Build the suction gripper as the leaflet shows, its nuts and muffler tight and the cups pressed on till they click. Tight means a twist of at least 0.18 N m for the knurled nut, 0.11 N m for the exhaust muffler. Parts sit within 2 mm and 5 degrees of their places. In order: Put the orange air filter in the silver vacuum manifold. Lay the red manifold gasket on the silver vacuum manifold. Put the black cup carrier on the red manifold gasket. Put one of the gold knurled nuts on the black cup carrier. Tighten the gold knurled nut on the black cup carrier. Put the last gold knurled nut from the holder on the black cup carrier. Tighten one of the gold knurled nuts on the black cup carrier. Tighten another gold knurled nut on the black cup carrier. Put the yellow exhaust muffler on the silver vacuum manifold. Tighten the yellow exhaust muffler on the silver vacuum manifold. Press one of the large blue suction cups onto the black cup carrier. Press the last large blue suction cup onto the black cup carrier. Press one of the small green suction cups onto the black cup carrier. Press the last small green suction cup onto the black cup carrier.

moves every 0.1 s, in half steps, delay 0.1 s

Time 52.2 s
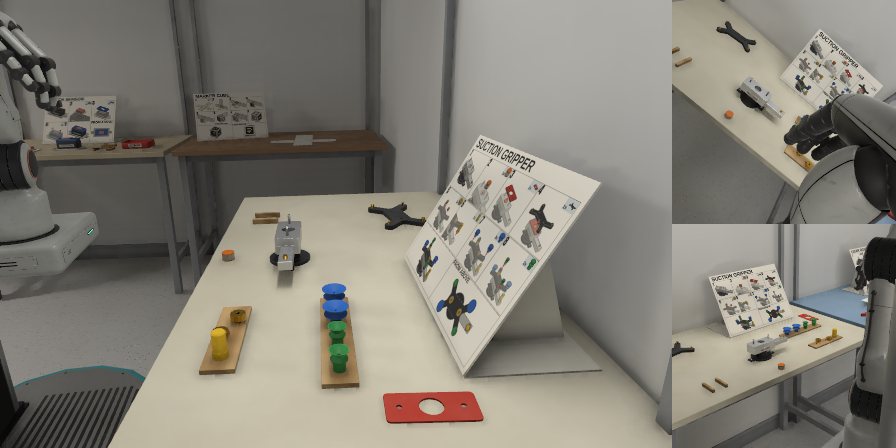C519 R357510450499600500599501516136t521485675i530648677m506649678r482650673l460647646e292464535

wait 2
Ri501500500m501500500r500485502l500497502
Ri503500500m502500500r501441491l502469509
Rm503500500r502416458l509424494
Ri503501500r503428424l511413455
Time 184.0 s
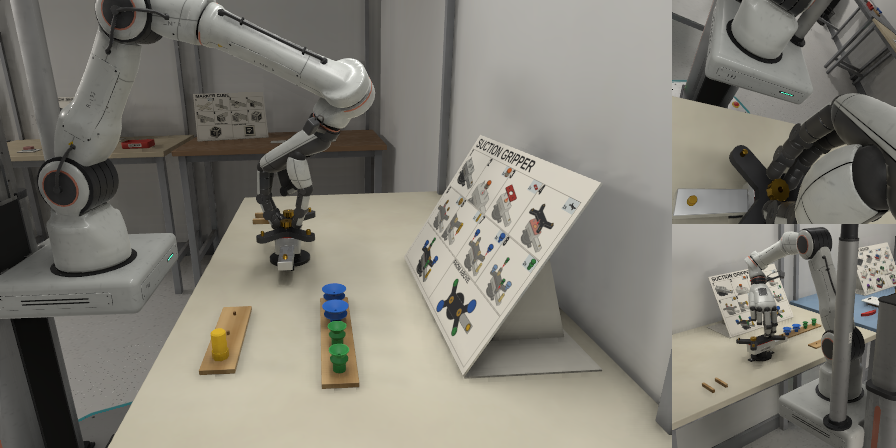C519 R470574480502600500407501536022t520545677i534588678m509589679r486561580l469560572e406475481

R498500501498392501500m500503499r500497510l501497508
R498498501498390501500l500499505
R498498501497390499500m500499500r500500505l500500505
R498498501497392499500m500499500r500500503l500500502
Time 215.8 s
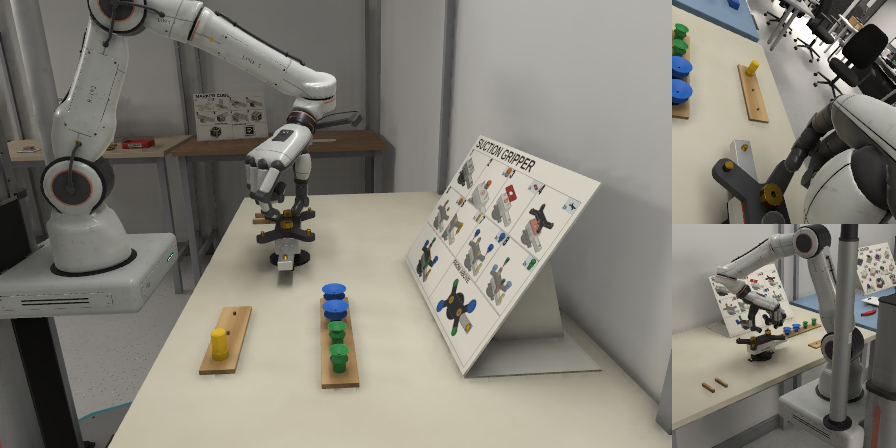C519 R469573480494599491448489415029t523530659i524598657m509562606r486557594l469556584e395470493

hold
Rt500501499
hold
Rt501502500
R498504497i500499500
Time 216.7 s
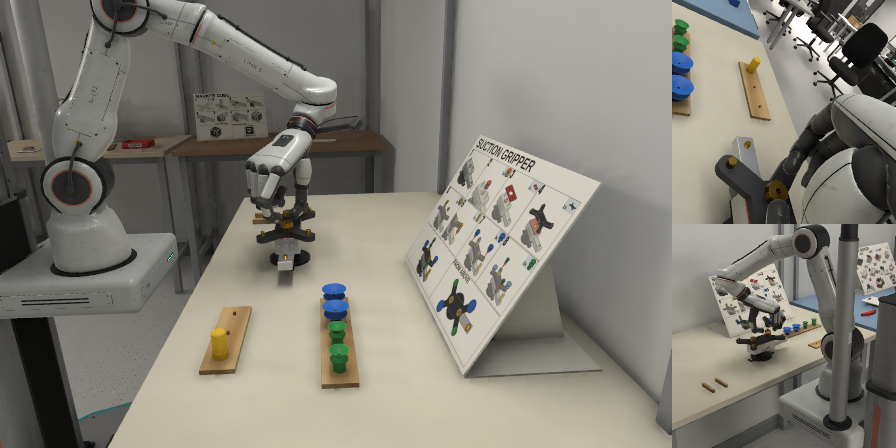C519 R469578480494599491448489416019t524538655i524594656m509562605r486557594l470556584e397471494

R497514499
hold
hold
Rt500505500i500495500
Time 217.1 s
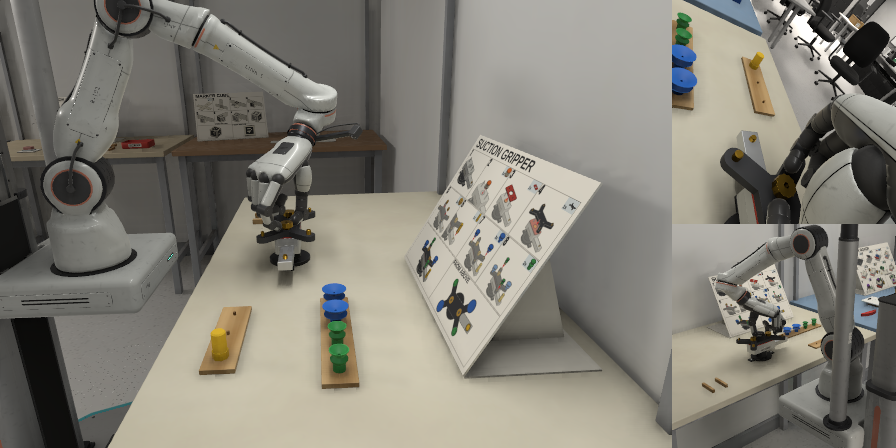C519 R469580480494599491448490416018t524539654i524595657m509562605r486557594l470556584e398471494

hold
Ri500495500
Ri500494499
Ri500494499
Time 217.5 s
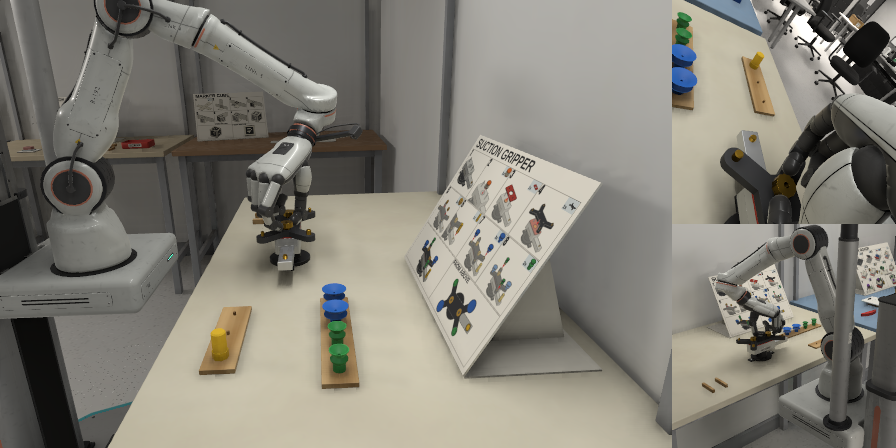C519 R469580480494599491448490415012t524543654i525590657m509561605r486557594l470556584e398471494

Rt500502500i501494499
Rt500503500i501494500
Rt500504500
Rt500505500i500494500
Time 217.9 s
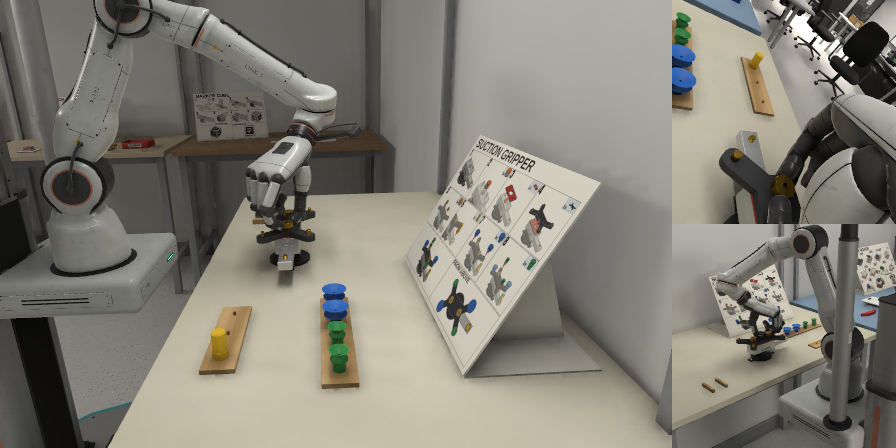C519 R469580480494599491447490416010t524543655i526586658m509562606r486557594l470556584e398471494

Ri500493499
Rt501506497i501492496m500500498r500500498l500500499
Rt502514494i503485492m500499495r500500496l500500496
R503502498500504500500t503520491i504480488r500500496l501500496
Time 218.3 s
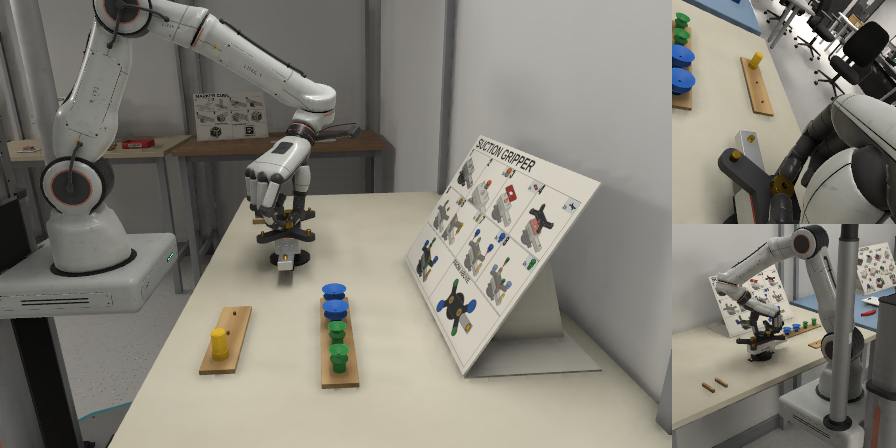C519 R469580480494599491447489416006t523545654i526582657m509562605r486557593l470556584e397471494

R503498498500516500500m500500495r500500496l501501496
R503498498500524500500m500500495r500500496l501501496
R503496498500528500500r500500496
R503496498500528500500m500500496r500501496l501501497
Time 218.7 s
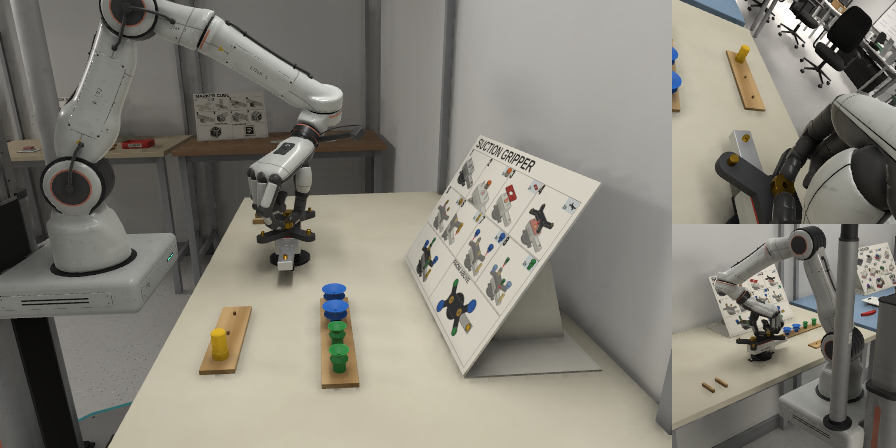C519 R469580481493599492435489425003t521547654i526582657m509562597r486557587l470557578e401473494

R503498498502528499500m500500496r500501496l500501497
R503496498502528499500
R503496498501528502500t509518492m500500496r499501496l500501497
R504496499501528502500
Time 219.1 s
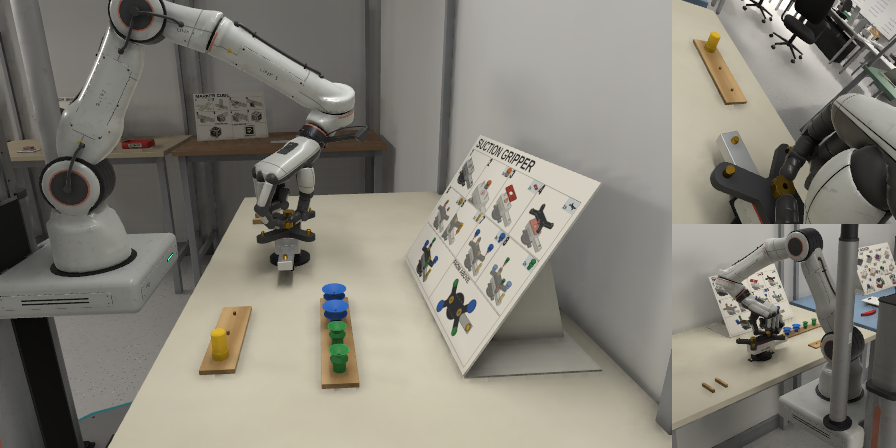C519 R469580481492599494422490438004t518547654i526582657m509562594r486558583l470558575e405474493

R504496499500528500500m500501497r500501497l500501498
R503496498500528500500m500502498r500502498
R503498498500530500500
R503498498500530500500t511520491m500501499r499502499
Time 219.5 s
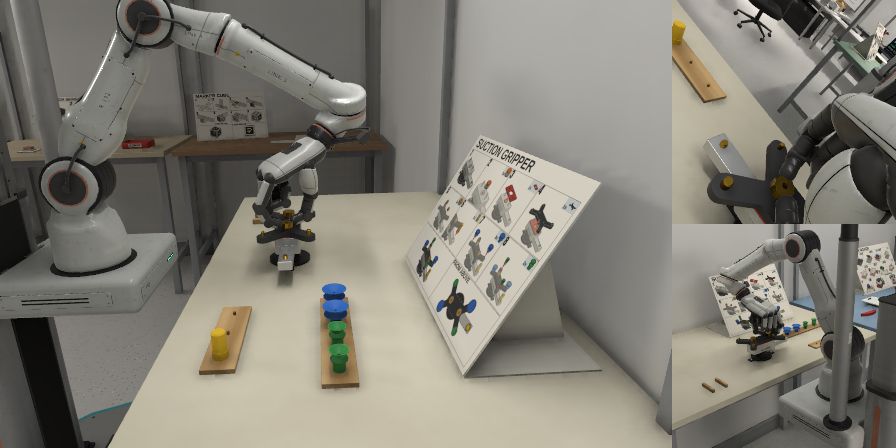C519 R469580481490599495411489455006t517546654i526583657m509563590r486559580l469559573e409476492

R503496498502530499500
R503498498502524499500
R503498498500512500500
hold
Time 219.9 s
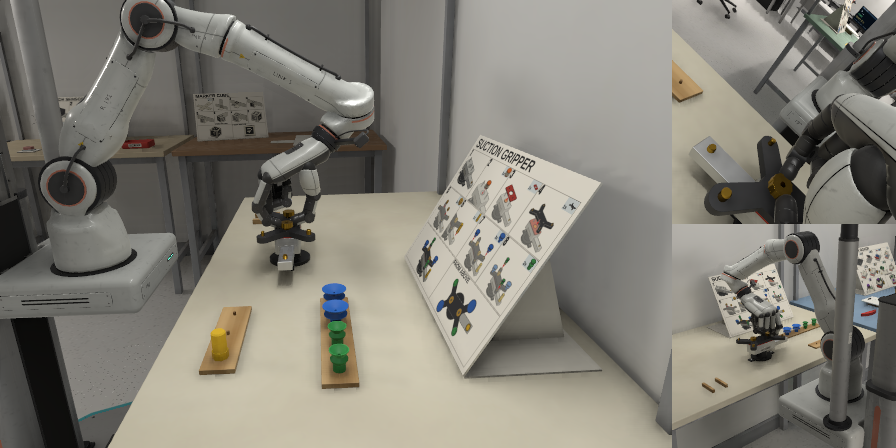C519 R468580482490599497405489471005t519547654i526583657m509564589r485560580l469559573e411478490

hold
Rt508515494i503484492
Rt503506498i501493497
Rt500499500i500500501
Rt500499500i500501500
Rt501498499i500501499
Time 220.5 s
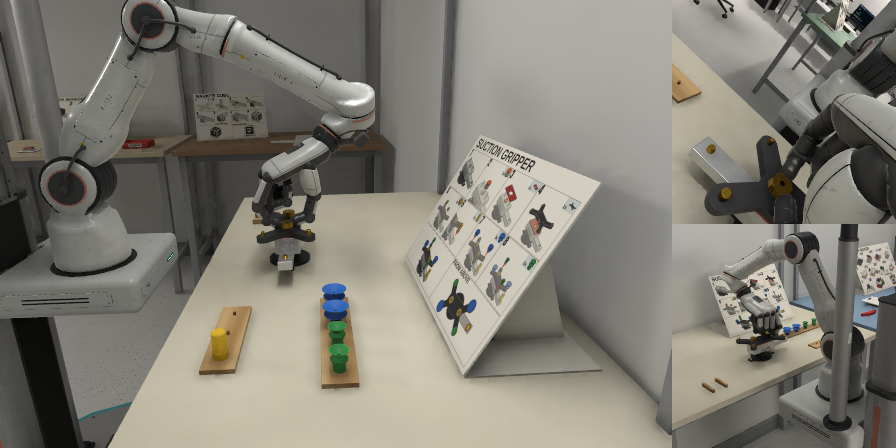C519 R469580482490599497405489472007t519546654i525585658m509564589r485560580l469559573e412478490

Rt501498499i500501498
Rt502496500i500504499m500500502r500499501l500499501
Rt503490502i499510498m500499508r500500505l500499502
Rt503492501i499510498m500497510r500498505l501497508
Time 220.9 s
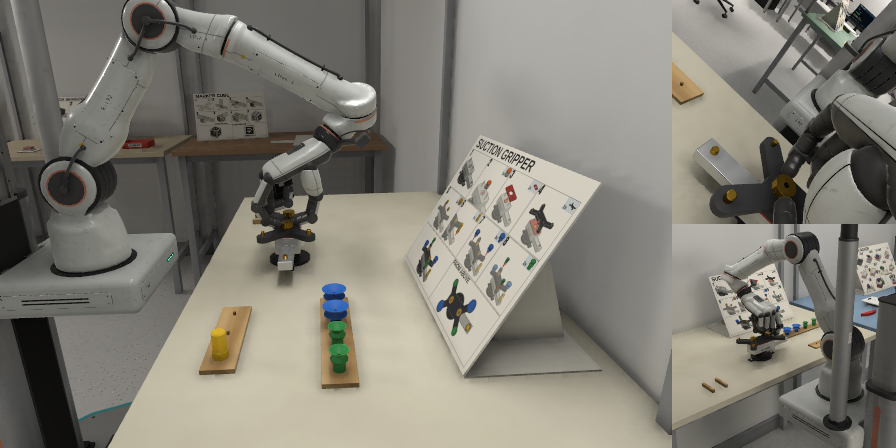C519 R469580481490599497405489472012t519543653i525588658m509564590r486560580l469559573e412478489

Rt503497500i499505499m500498511r500498510
R497498499500496500500t502502500i500499500m500500508r500498509l502498508
R496498498500464500500r500499507l501500505
R497498495500426500500m499501503l501500503
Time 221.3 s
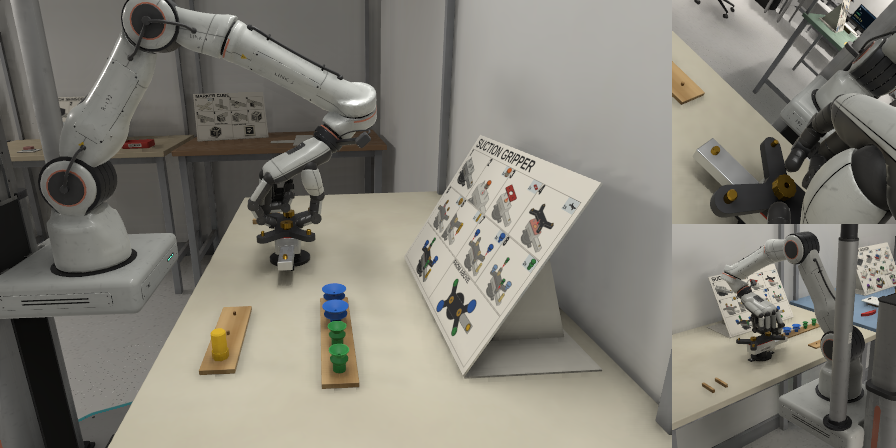C519 R469580481490599497405489471021t523537654i524596656m509561602r486557590l469556581e412478489

R496498498500408500500r500500501
R497500499499408498500l501500501
R498500501499440498500
Rt500501500i500497500
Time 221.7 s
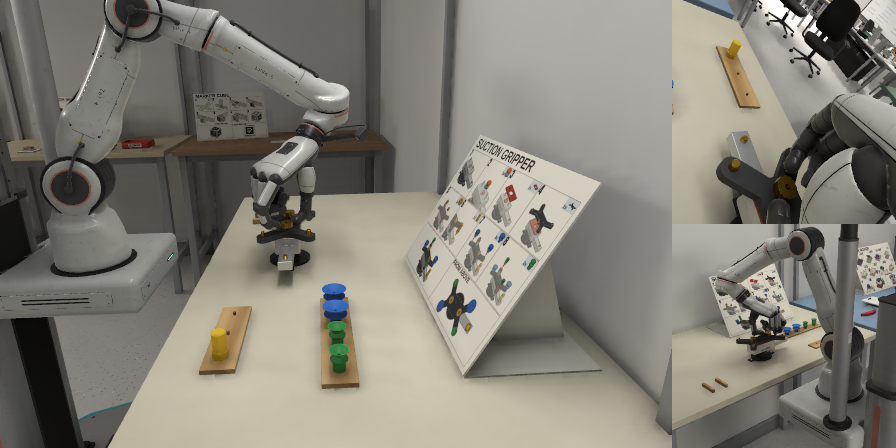C519 R470580480493599493439490421019t524539654i524595657m508562605r486557593l469556584e400472494

R499500498t500504500i500495500
Ri500495500
Ri500494499
Rt500502500i500494499
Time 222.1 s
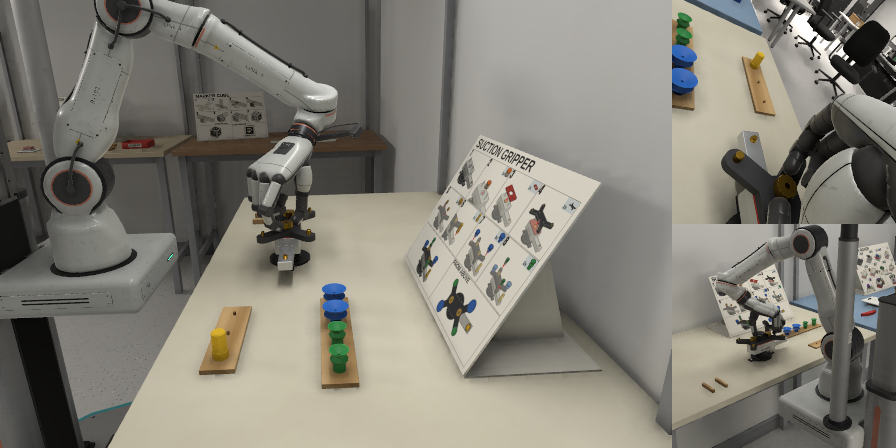C519 R470580480494599492447490416014t524541654i525592657m508562605r486557593l469556585e398471494

Rt500502500i500494499
Rt500502500i500494499m500500501
Rt500503500i500494499
Rt500504500i500494499
